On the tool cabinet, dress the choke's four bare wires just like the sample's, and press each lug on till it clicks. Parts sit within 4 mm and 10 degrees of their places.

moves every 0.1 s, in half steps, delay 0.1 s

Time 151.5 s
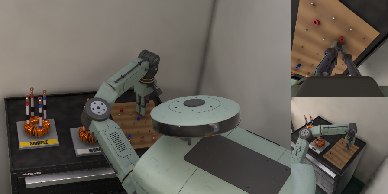C535 R526809672500600500570500572007e480765595

hold
hold
hold
hold
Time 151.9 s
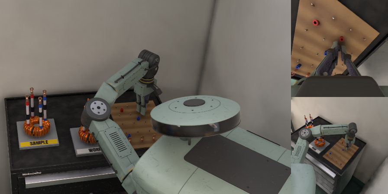C535 R526809672500600500570500572007e480765595

hold
R499476497
R492450493
R477430480500502500500
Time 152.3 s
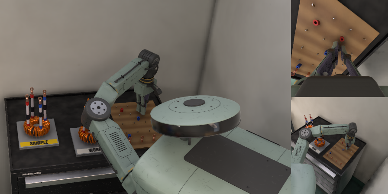C535 R526809672500600500570500572006e480764595

R461426466500506500500
R444428452500508500500e470464452
R437436443498508499500e464466444
R437440441497508501500e466474442
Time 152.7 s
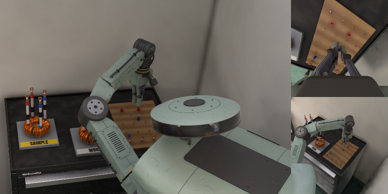C535 R518792665500600501572499569006e476758588

R435442441497508501500e468480443
R435442441498508499500e470482444
R434442438498508499500e473482442
R435444441497508501500
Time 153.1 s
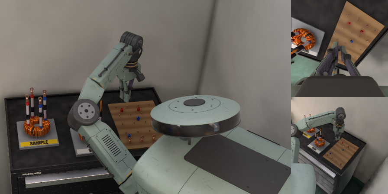C535 R506781653500600501576500565006e469753575

R435446442499508502500
R435454441500508500500e480480439
R437466441498508499500e487474432
R451480452e491480446
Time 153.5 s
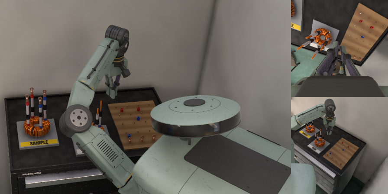C535 R491768638500600501580499560006e464750562

R468490468497502501500e493492464
R481498481499502502500e494496479
R487500489e496498486
R493500496
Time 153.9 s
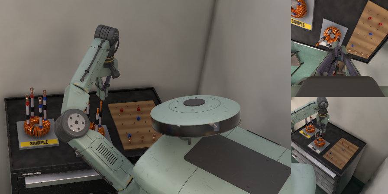C535 R483766630500600500582500558006e463747553

hold
hold
R502506501
R501512503
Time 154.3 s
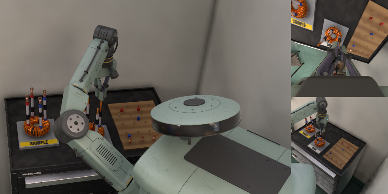C535 R482766630500600500582500558006e463747553

R501516503
R500516500
R500512500
R500504500
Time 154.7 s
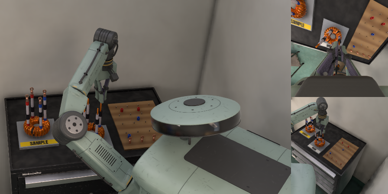C535 R483769630499600500582500558006e461748552

hold
hold
R501514498
R501530498
R501542498
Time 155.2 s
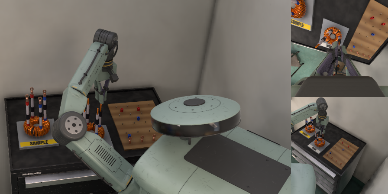C535 R483769630500600500582500558006e461749552

R501542498e488516492
R500530500e492510493
R500518500498500499517e495506496
R500510500
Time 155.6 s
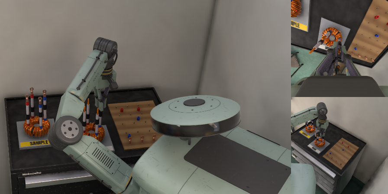C535 R483778630499600500582500558006e458752550

hold
hold
hold
hold
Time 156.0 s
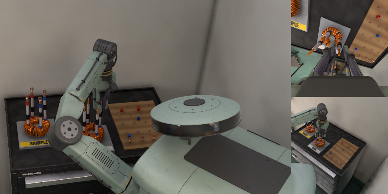C535 R483779630500600500582501558024e458753550

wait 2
R500478500
R497454503
R492438516500502500500
R489438534500506500500e532472536
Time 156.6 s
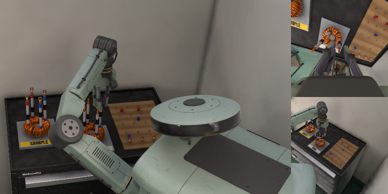C535 R483775630500600500582500558024e459751551

R503480556500508500500e530486550
R521524570502510501500e520508559
R536554575502512501500e513522561
R546562572500514500500e515524562
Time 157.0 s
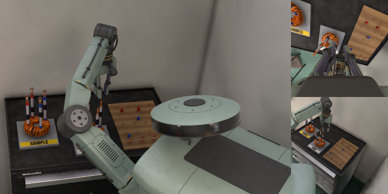C535 R483769641500600500585500553024e465749562

R549564567500512500500
R551566570502512501500
R547564568502512501500
R547562568502512501500
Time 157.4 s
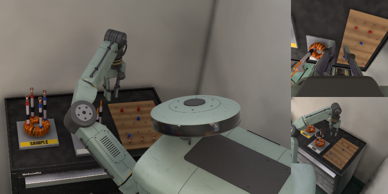C535 R493783656500600499589500545024e468754576

R542558563502510501500e529524552
R537552554502510501500
R526536536502508501500
R518524523
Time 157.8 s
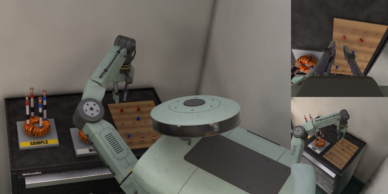C535 R501795669500600500593500538024e474760588

R510514514
R508508509
R503502505500502500500
hold
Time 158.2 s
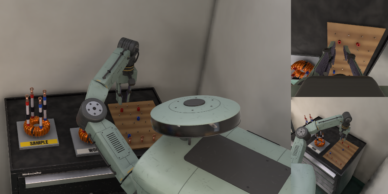C535 R504798673500600500593500536024e476762591

hold
hold
R500518500
R499534502
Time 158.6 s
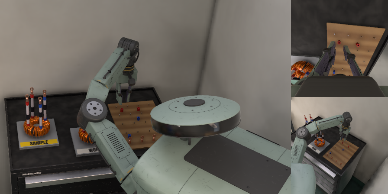C535 R504799673500600500594500535024e476762591

R499546502
R500548500e485516495
R500540500
R498526499
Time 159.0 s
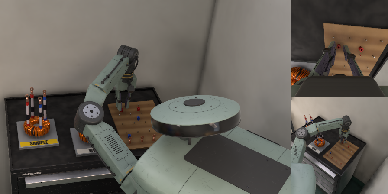C535 R504808673500600500594501535024e474766591

R500512500
R500504500
hold
R500500500500500500476
hold
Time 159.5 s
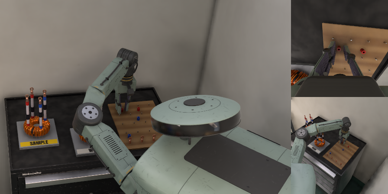C535 R504811673500600500594500535024e473768591

hold
hold
hold
hold
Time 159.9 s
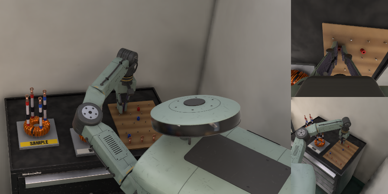C535 R504811673500600500594500535010e473768591

hold
hold
hold
hold
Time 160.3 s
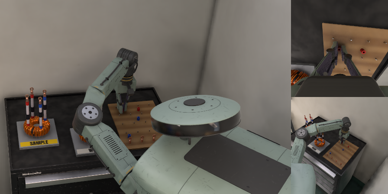C535 R504811673500600500594500535009e473768591

R495470496
R489440490
R475422473500494500500e497462472
R462422456500490500500e487458458
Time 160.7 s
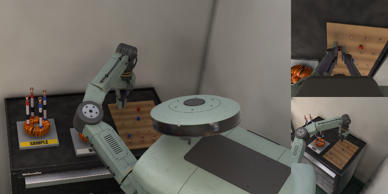C535 R502802672500600500593500536009e473765590

R451422446500488500500e479460449
R446428440500490500500e476466446
R444430435498490499500e477466442
R446434434498488499500
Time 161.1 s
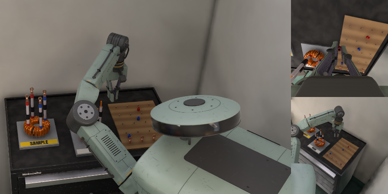C535 R493788661500600501590500543009e469757579

R446430435498488499500
R443434437498488499500
R442442434498488499500e487474443
R440454434499488502500e487476439
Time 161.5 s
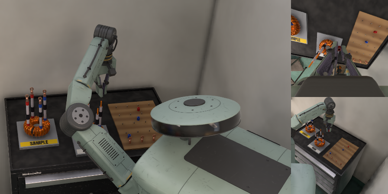C535 R480772645500600501586499551009e465751567

R451474444499492502500e488486448
R467490460498494499500e489496463
R477500473e492498474
R487502483
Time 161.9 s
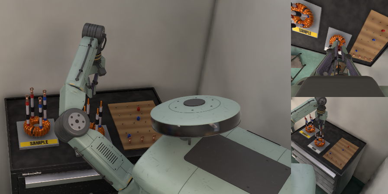C535 R471766634500600500583500556009e463748555

hold
hold
hold
hold
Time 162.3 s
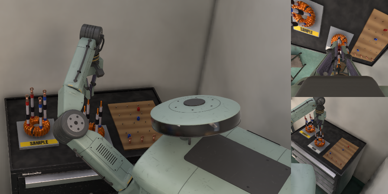C535 R470767633500600500583500556009e462748553

R499504497
R499510497
R499516497
R500518500
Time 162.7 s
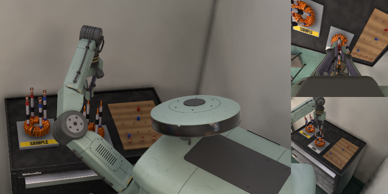C535 R470768632500600500583500556009e462748553

R500512500
hold
hold
R500512500
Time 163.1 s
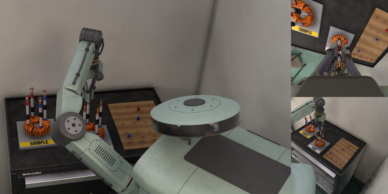C535 R470770632500600500583500556009e461749552

R499524502
R499524502
R500516500500498500515
R500508500
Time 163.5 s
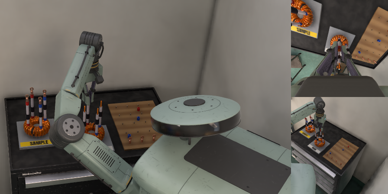C535 R470774633500600500583500556009e459751552

hold
hold
hold
R500500500
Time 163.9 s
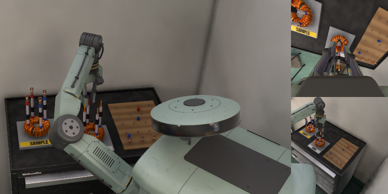C535 R470775633500600500582500557024e459752551

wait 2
R500476500
R503452505
R504452533500502500500e531474540
R508472564e540480564
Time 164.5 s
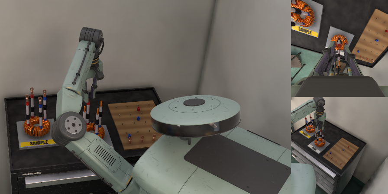C535 R470770633500600500582500557024e461750553

R529504577500502500500e536494569
R554530573e526508561
R571542564501504503500e522512556
R582548559e521514551
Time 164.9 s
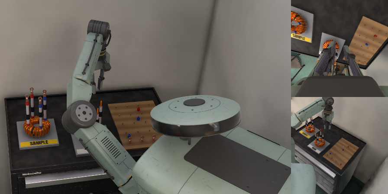C535 R476769647501600500583500556024e468748567

R583550555e522516549
R583552555501502498500e525518552
R578552551501504498500
R578552549
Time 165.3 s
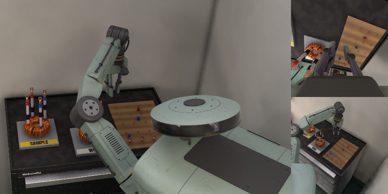C535 R495781661500600500584500554024e473751578

R583550549502502501500
R587548548e540518551
R579546547502502501500e543516548
R562540542e539518542
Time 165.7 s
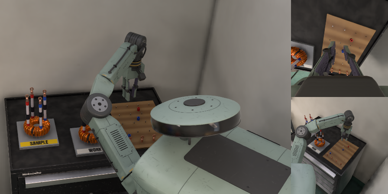C535 R513792672499600500585501553024e480756590

R545530530501502498500e528516530
R530520518
R518510510
R509506505
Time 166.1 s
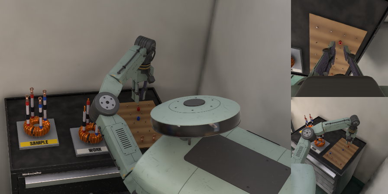C535 R521798678500600500586500552024e486759598

R504502501
hold
hold
hold
R500518500
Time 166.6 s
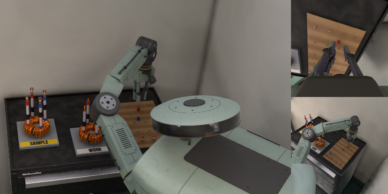C535 R522798678500600500586500552024e487760598

R499536497
R499546497
R498546499
R500538500e488510498
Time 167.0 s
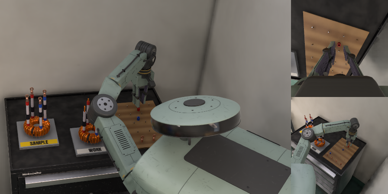C535 R522804678500600500586500552024e484763598

R498528499
R498514499
hold
hold
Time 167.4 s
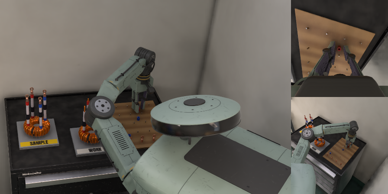C535 R522810678500600500586500552024e482765598

R502498501500500500476
hold
hold
hold
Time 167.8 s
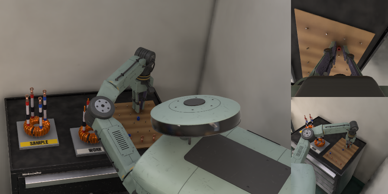C535 R522810678500600500586500552019e483765598

hold
hold
hold
hold
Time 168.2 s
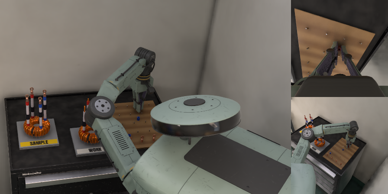C535 R522810678500600500586500552009e483765598

hold
hold
R497476495
R491450489
R473432474
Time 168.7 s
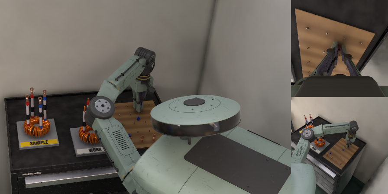C535 R522809678500600500586500552009e483764598

R459432459e478464459
R448434447500498500500e469462448
R444438441e465468446
R443440443498498499500e468472445
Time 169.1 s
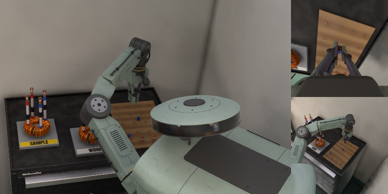C535 R514794669500600501585500552009e478757589

R441440442498498499500e470472444
R440440440e474474445
R441438438497498501500e477476444
R444438441497496501500e484476448
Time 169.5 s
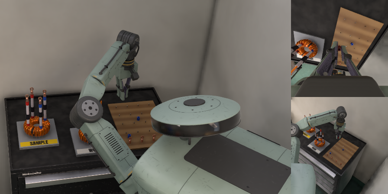C535 R502781656500600501585499553009e472751576

R442438439
R437448435
R431460429500498500500
R429482430
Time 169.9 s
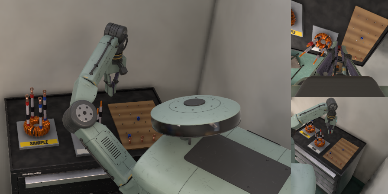C535 R489768643500600501584500555009e467747564

R426498431498496499500e469506429
R432506433e475506430
R444508441e479506436
R458506454e486504453
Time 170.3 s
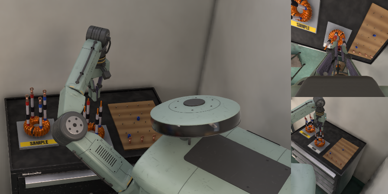C535 R475766628500600501583499556009e461748549

R472502472e493500470
R484500484
R492500491
R497500497
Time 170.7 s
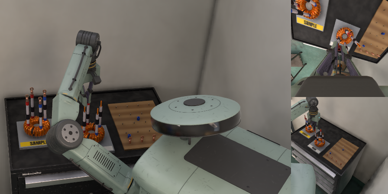C535 R468767620500600500583500556009e459748541

R498500499500498500500
hold
hold
R502506501
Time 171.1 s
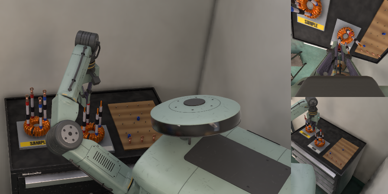C535 R467767620500600500582500557009e459749540

R502512501
R500516500
R500516500
hold
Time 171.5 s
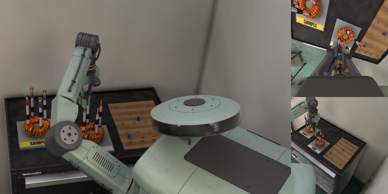C535 R468769620500600500582500557009e458749540

hold
R498500499
hold
hold
hold
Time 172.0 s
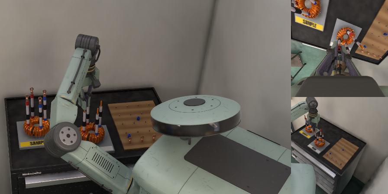C535 R468770620500600500582500557009e458750540

R500512500
R500524500
R500524500
R502516501500500500515
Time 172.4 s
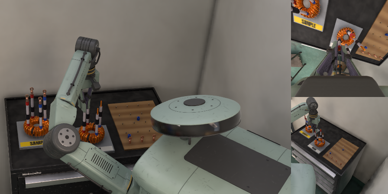C535 R468773620500600500582500557009e457751539

R502510501
R500504500
hold
hold
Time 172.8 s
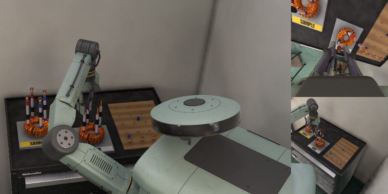C535 R468775620500600500582500557024e456753539

hold
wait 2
R500474500e512482502
R505450497500500500497
R535450491500498500500
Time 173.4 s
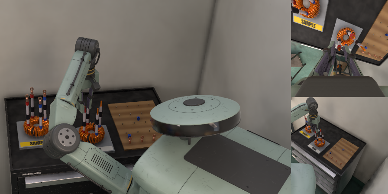C535 R468771620500600500582500557024e457751539

R566468484500496500500
R589492492499494502500
R597514507500494500500
R590536534501492498500e503510549
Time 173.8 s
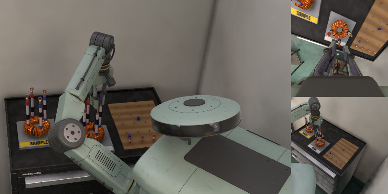C535 R482766618499600500580501560021e461746540

R580550556501492498500e498526575
R568556569498492499500e506524584
R565558572500492500500e508534591
R563556576501492498500e513534589
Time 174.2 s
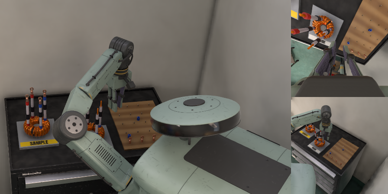C535 R499777630499600499576501565021e462749553

R559554577501494498500
R559554577503494499500
R558554574503492499500
R554548571502492501500e538512563
